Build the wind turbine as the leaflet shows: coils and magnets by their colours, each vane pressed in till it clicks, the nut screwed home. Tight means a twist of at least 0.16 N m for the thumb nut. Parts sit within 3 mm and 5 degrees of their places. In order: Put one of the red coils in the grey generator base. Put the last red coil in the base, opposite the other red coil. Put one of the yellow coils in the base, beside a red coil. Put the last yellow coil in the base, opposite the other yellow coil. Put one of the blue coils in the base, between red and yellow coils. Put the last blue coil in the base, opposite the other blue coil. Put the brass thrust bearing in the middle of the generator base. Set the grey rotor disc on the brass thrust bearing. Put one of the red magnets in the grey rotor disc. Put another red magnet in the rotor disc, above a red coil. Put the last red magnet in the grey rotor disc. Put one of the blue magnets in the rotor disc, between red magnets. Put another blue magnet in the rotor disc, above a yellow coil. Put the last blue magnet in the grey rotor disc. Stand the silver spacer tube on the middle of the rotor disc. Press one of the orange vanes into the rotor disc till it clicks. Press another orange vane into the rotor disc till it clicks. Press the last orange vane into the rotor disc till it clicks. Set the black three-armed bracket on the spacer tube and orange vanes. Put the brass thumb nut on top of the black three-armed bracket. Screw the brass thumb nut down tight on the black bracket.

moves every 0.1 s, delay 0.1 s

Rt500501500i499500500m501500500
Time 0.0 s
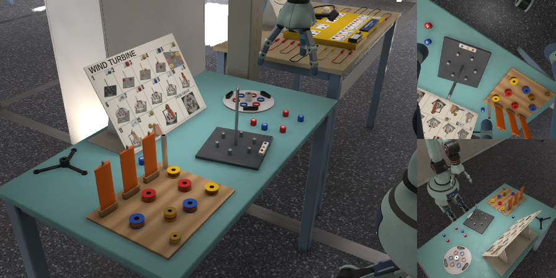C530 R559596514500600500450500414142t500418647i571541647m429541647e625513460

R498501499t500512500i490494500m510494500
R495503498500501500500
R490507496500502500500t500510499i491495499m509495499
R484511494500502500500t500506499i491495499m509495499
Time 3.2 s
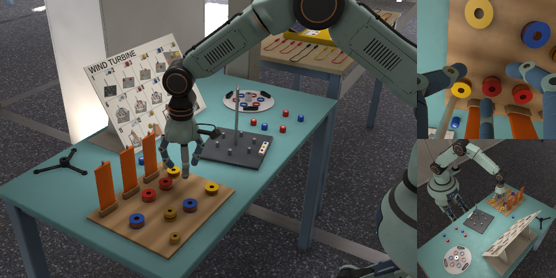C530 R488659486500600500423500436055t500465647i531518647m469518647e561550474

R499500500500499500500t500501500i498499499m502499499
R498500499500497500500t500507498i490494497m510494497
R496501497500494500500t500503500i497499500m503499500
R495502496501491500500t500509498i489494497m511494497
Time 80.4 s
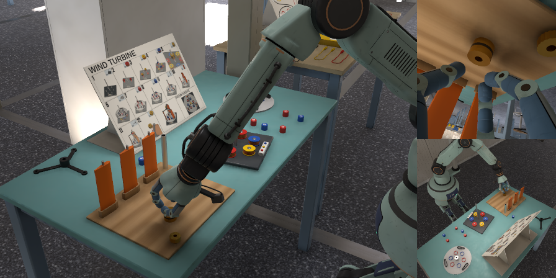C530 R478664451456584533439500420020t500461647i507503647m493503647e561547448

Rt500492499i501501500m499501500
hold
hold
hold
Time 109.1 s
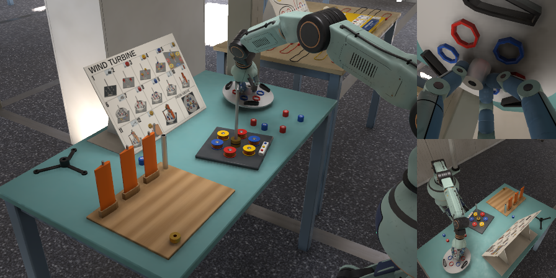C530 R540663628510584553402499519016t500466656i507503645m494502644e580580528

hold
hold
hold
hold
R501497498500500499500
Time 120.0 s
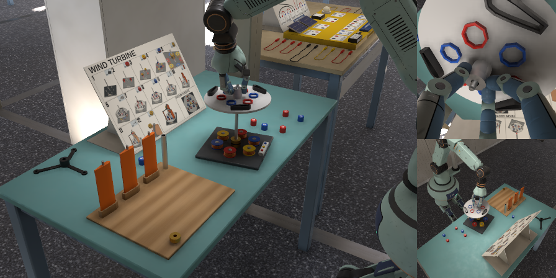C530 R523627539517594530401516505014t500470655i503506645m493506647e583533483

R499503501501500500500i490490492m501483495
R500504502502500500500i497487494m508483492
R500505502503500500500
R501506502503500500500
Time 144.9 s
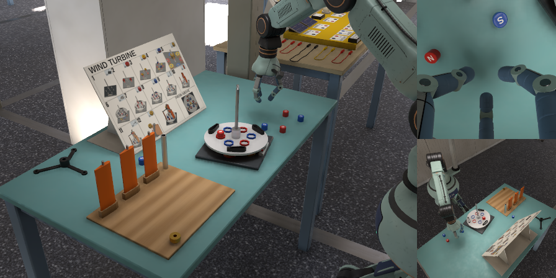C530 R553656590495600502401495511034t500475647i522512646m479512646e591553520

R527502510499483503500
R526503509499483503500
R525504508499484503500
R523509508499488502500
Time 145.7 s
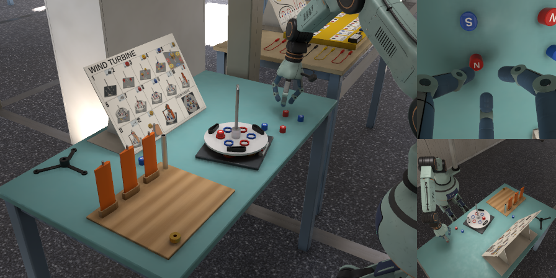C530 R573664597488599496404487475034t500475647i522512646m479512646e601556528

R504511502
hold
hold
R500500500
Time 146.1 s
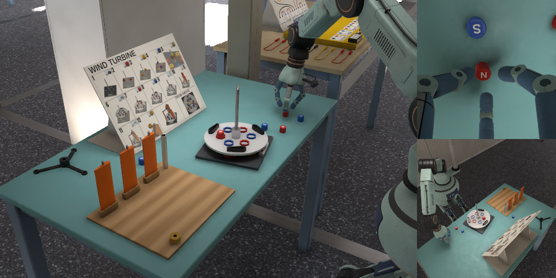C530 R575669598488599496404487476034t500475647i522512646m479512646e602559530

hold
R500501500
R500502500
R500504500
R500506500
R500506500
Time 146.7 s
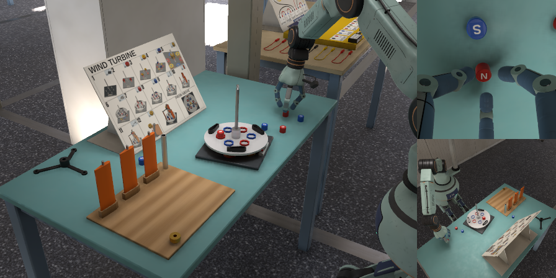C530 R575670598488599496404487476034t500475647i522512646m479512646e602559530

R500505500
R500505500
R501506500
R501506500
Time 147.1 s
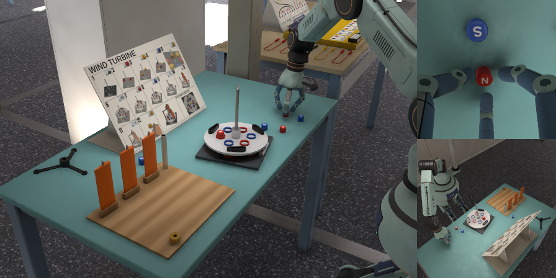C530 R575672598488599496404487476034t500475647i522512646m479512646e602560531

R501506500
R500504500
hold
hold
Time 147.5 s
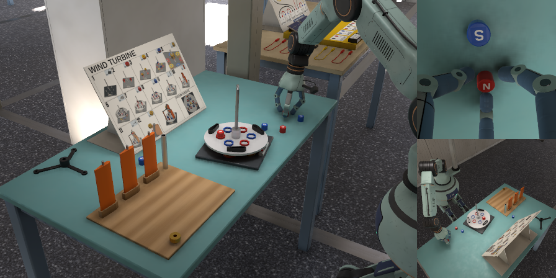C530 R575674598488599496404487476034t500475647i522512646m479512646e601562532

R500500500t500501500i499500500m501500500
Rt500505500i496498500m504498500
hold
Rt500505500i496498500m504498500
Rt500505500i496498500m504498500
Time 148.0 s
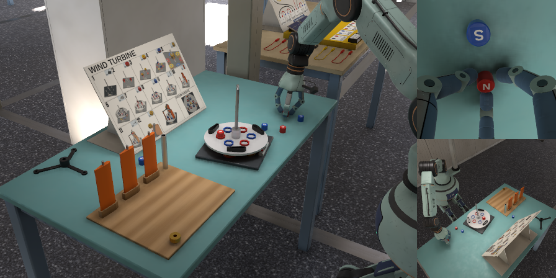C530 R575675598488599496404487476026t500479647i519511647m482511646e601562532

Rt500505500i496498500m504498500
Rt500505500i496498500m504497500
Rt500500499i496498500m499500500
Rt500503498i497498498m503498498
Rt500506497i494496496m508495496
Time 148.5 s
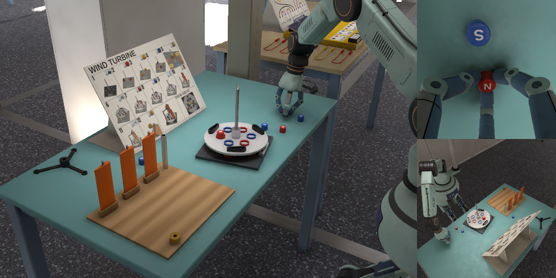C530 R575674598488599496404487476019t500483647i515509647m484510647e601562532

Rt500508497i493496496m510494495
Rm509495496
Rm508495496
hold
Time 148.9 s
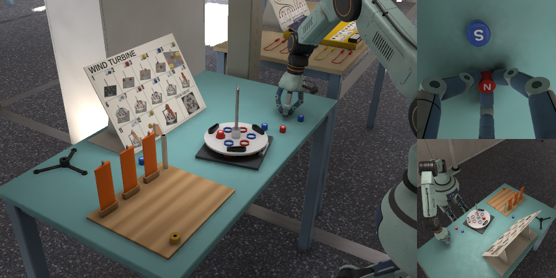C530 R575675598488599496404487476017t500484646i514508646m485509646e601562532

hold
R500496500
R499490500
R499482500
R498475498500499500500
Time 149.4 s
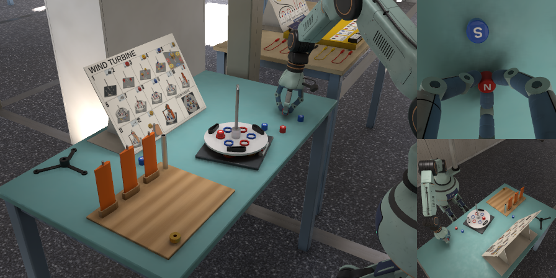C530 R575672598488599497404487476017t500484646i514508646m485509646e602561531

R494471494500498500500
R488471489500496500500
R484480485500491500500
R482490482500486500500
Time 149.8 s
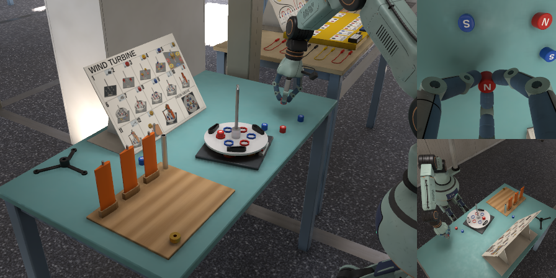C530 R571659594488599496405487471017t500484646i514508646m485509646e601553526

R479495479500483500500
R476496476499482500500
R475496475499483500500
R475497474500484500500
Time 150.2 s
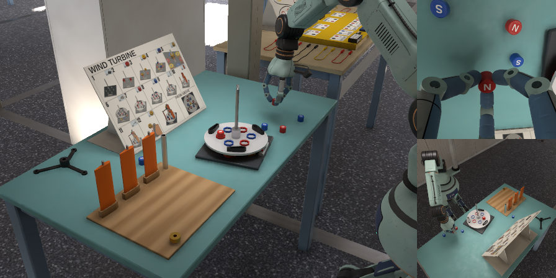C530 R562657585489599493416487448017t500484646i514508646m485509646e597550521

R475497475500483500500
R475496476500483500500
R476496475499483500500
R477496475499483500500
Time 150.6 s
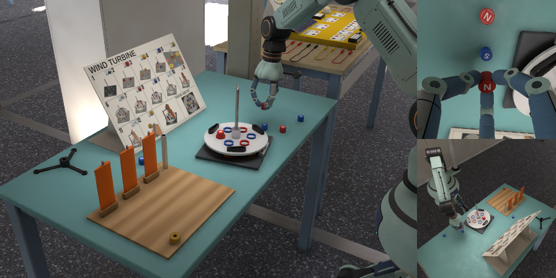C530 R551656574492599491431488428017t500484646i514508646m485509646e592547515

R478497477500484500500
R479498478500486500500
R476501473500491500500
R474504469t500506498i493497497m508493496
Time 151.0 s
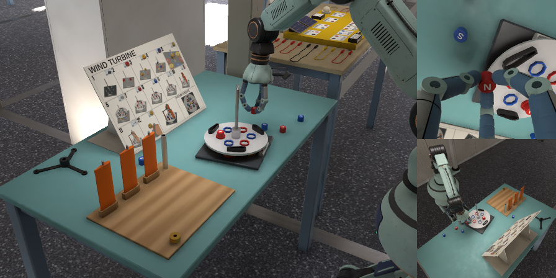C530 R541655563494599489449488415017t500484646i514508646m485509646e588546511

R478509472
R486513479499500501500
R492512487
R496508493
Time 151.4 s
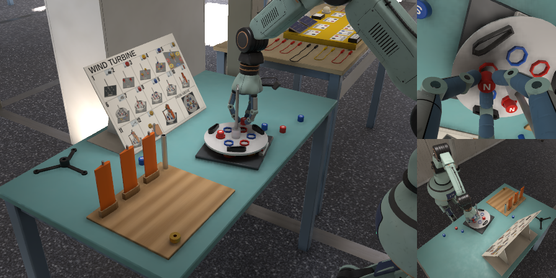C530 R533659552494599489450487414017t500484647i514508646m485509647e583545506

R498504496
R499501499
hold
hold
hold
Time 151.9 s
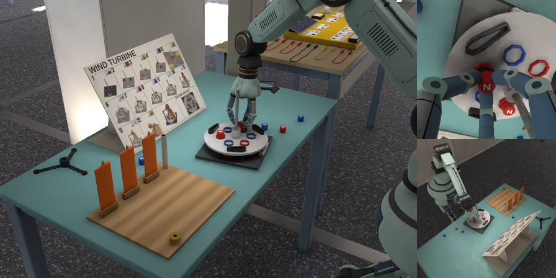C530 R532661551494599489450487414017t500484647i514508646m485509647e582546506

R501501500
R501501501
R501502502
R501503501i494496497m509495496
R501503501
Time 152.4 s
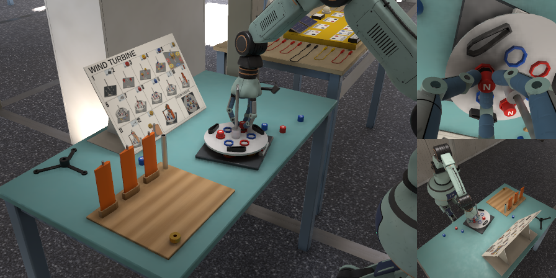C530 R532661551494599489450487414017t500484647i514508646m485509647e582546506

R500503500
R500503500
R500503500
R500502500
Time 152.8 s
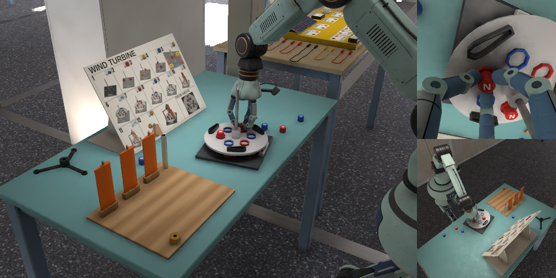C530 R533663551494599489450487414017t500484647i514508646m485509646e582547507

R500502500
hold
hold
Rt500505498i495498498m506496497
Rt500502499i498499499m502499499
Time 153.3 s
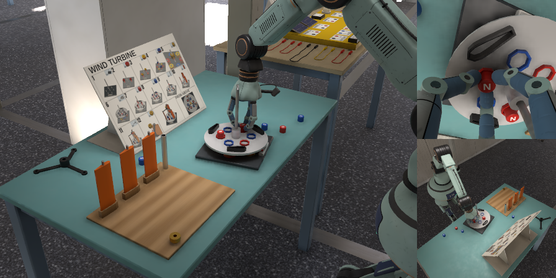C530 R533663551494599489450487414017t500484647i514508646m485509647e582547507

Rt500499500i501500500m499501500
Rt500497500i503501500m497501500
Rt500495500i504502500m496502500
hold
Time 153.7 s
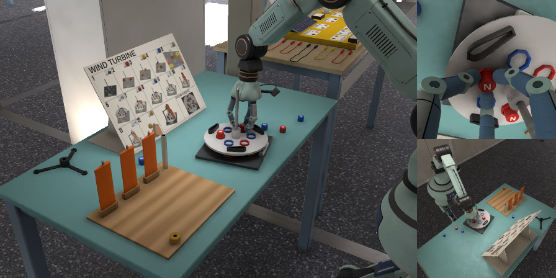C530 R533663551494599489450487414021t500483647i516509646m483510647e582547507

Rt500497500i501501500m499501500
Rt500498500i501501500
hold
hold
Rm500499500
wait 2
R500496501
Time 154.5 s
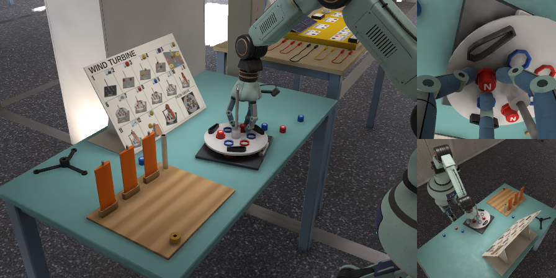C530 R533663551494599489450487414029t500477647i519511646m481511647e582547507

R500492501
R502485504
R506481508501500500500
R515483516
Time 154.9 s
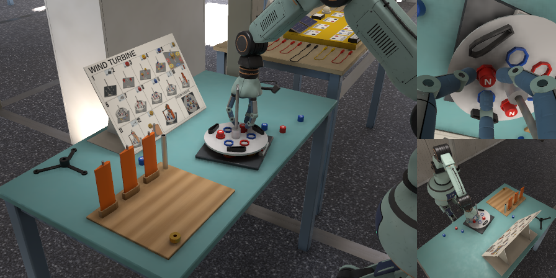C530 R533660552493599489450487414029t500477647i519511646m481511647e583546506

R521487522502500499500
R515494516
hold
R500500500500500500500
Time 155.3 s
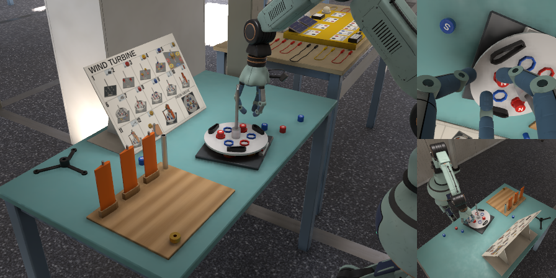C530 R540654559494599491450489414029t500477647i519511646m481511647e587543507

hold
R503500501501500500500t500498500i502502500m498502500
R518502506504500500500
R534504510508501500500t500498500i502501500m498501500
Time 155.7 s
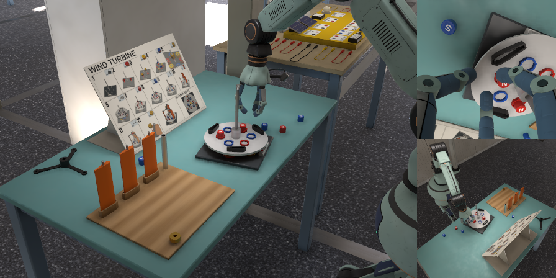C530 R540654560494599491450490414030t500477647i520511646m480511647e587543507

R542505512510501500500
R542506511510500500500
R537513510508500499500
R531520509506500499500
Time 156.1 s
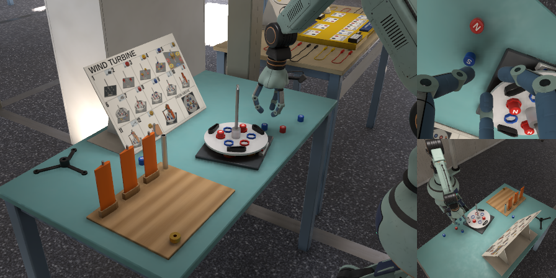C530 R556656565493600504450500414034t500475647i521512646m479512647e594537505

R521524506
R513523503
R507517501501500500500
R504511500
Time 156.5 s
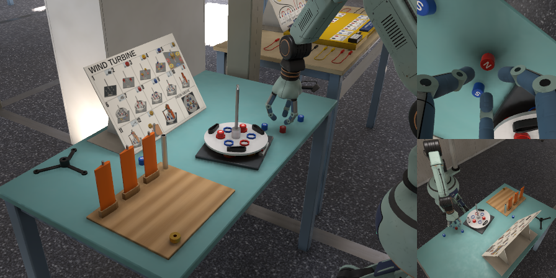C530 R567666568494599509450505414034t500475647i521512646m479512647e596539509

R502505500
hold
hold
R500500500
R500502500
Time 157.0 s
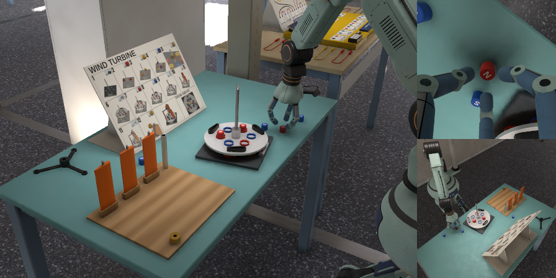C530 R568669568494599510450506414034t500475647i521512646m479512647e595540510

R500505500
R500506500
R500506500
R501506500
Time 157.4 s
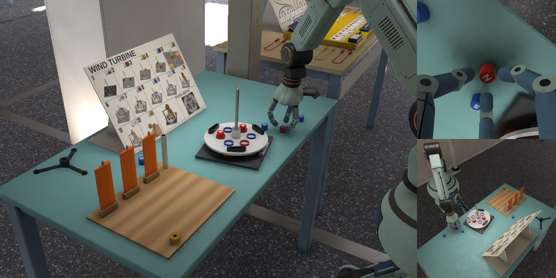C530 R568671568494599510450506414034t500475647i521512646m479512647e595541511

R501506500
R500505501
R500505501
R500506500
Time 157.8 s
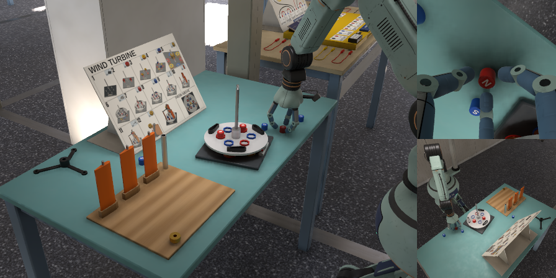C530 R568673568494599510450506414034t500475647i521512646m479512647e594543512

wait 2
R500500500
hold
Rt500504500i497499500m504498500
Rt500506500i496498500m505497500
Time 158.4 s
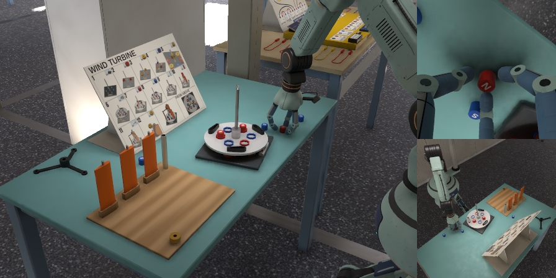C530 R568675568494599510450506414034t500475647i521512646m479512647e594544513

Rt500506500i496498500m505497500
Rt500506500i496498500m505497500
Rt500506500i496498500m505497500
Rt500506500i496498500m505497500
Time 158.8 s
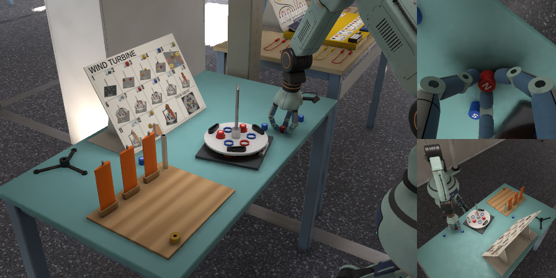C530 R568675568494599510450506414021t500483647i517510647m484509647e594544513

Rt500502499i499499500m502499499
Rt500505497i495497497m506496496
Rt500508496i491494495m511494494
Rt500510495i489493494m512492493
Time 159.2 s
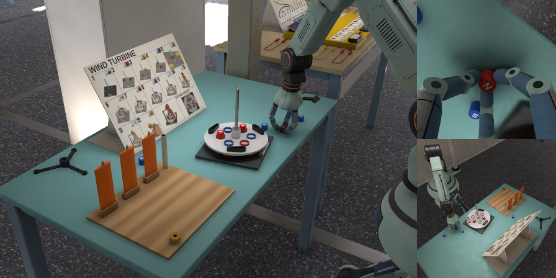C530 R568674568494599510450506414018t500484647i516509647m486509647e594544513

hold
Rt500506497i492496496m508495496
R500497500
R500492500
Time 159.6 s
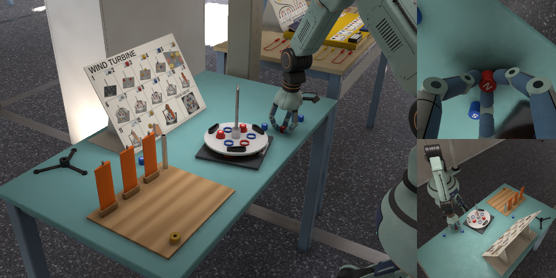C530 R568674568494599510450506414017t500485647i516509646m486508647e594544513

R500484499
R500476498
R498469493
R495466486
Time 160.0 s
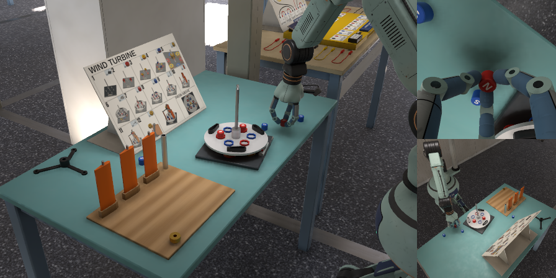C530 R568666567494599510449506414017t500484647i516509646m486508647e596540510

R489474476
R483486465t500507497i491496496m509494496
R480493460m508494496
R480495459
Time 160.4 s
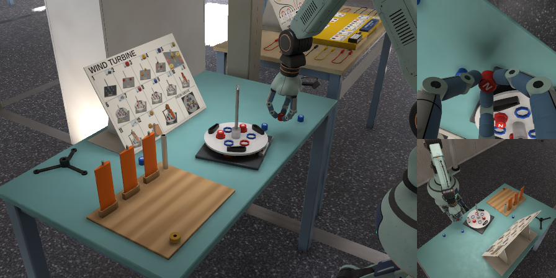C530 R562657555494599511450506414017t500484647i515509646m486508647e597531499

R480496459
R479496460i492495496
R475497463m509494495
R469498468t500508497i491495496m510494495
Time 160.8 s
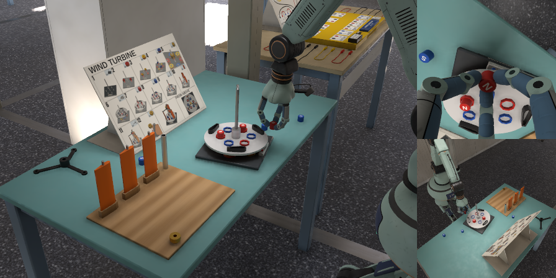C530 R553655537494599511449506414017t500484647i515509646m486508647e596527489

R464501474t500508496i490495495
R462504481t500509496m511493494
R468509493i489494494
R477513505
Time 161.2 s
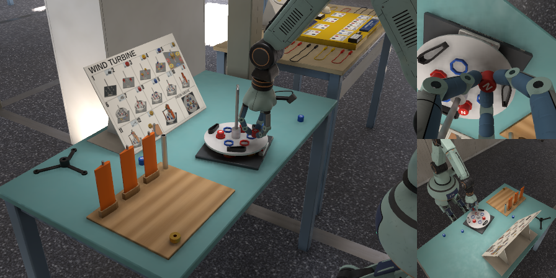C530 R538656527494599511450506414017t500485646i515509646m486508647e590529486

R487512510t500507497i491495496m510494495
R493508507t500506498i493496497m508495496
R497504503
Rt500506497
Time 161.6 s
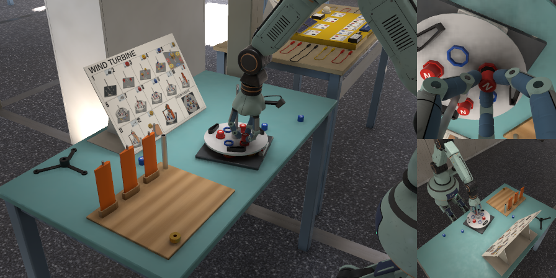C530 R532660530494599510450506414017t500484647i515509646m486508647e584534489

R500500501
hold
hold
hold
R500501500
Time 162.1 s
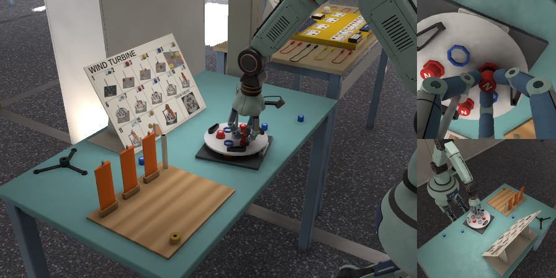C530 R532660530494599510450506414017t500484647i516509646m486508647e584534489

hold
R500502500
R500503499
R500504499
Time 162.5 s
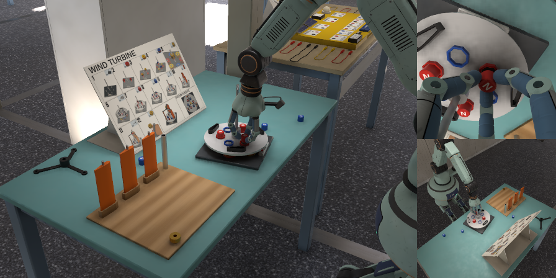C530 R532661530494599510450506414017t500484647i516509646m486508647e584535490

R500503500
R500503501
R499503500
R499503500
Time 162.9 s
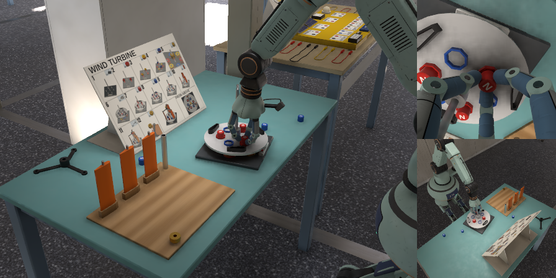C530 R532663530494599510450506414017t500484647i516509646m486508647e583535490

R500502500
hold
hold
Rt500504499i495497498m505497498
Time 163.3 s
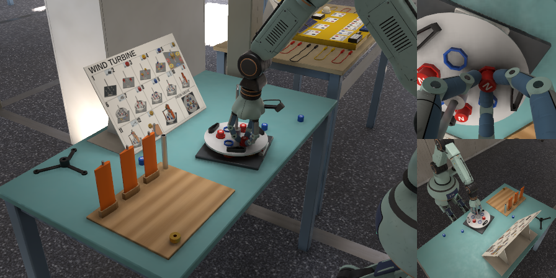C530 R532663530494599510450506414017t500484647i515509646m486508647e583536490

Rt500501500i499500500m501499500
Rt500498500i502501500m499501500
Rt500496499i504502500m497502499
R500501500t500496499i505503500m496502499
